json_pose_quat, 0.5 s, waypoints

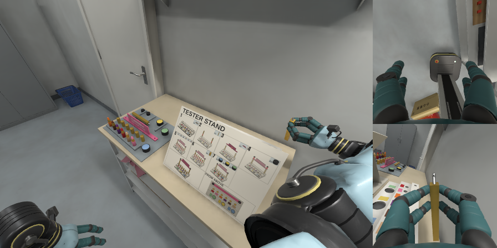R 245 -685 222, 100 0 -4, 2 -90 44, 9, tips 19 -13 130, 19 12 130, -19 12 130, -19 -13 130. L 383 149 62, 0 0 -100, 0 -100 0, 112, tips 19 66 131, 19 -66 131, -19 -66 131, -19 66 131. Base. Head -36 39. Camera 121 -52 614, 63 -45 -64, -59 -81 0
{"right": {"position": [0.245, -0.685, 0.222], "rotation": [0.157, 0.700, 0.166, 0.677], "gripper": 0.009, "thumb": [0.019, -0.013, 0.130], "index": [0.019, 0.012, 0.130], "middle": [-0.019, 0.012, 0.130], "ring": [-0.019, -0.013, 0.130]}, "left": {"position": [0.383, 0.149, 0.062], "rotation": [0.000, -1.000, 0.000, 0.001], "gripper": 0.112, "thumb": [0.019, 0.066, 0.131], "index": [0.019, -0.066, 0.131], "middle": [-0.019, -0.066, 0.131], "ring": [-0.019, 0.066, 0.131]}, "base": [0.000, 0.000, 0.000], "head": [-0.626, 0.686]}

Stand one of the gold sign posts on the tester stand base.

{"right": {"position": [0.248, -0.681, 0.213], "rotation": [-0.038, 0.700, 0.104, 0.706], "gripper": 0.000, "thumb": [0.019, 0.014, 0.115], "index": [0.019, -0.030, 0.095], "middle": [-0.019, -0.029, 0.097], "ring": [-0.019, 0.029, 0.096]}}
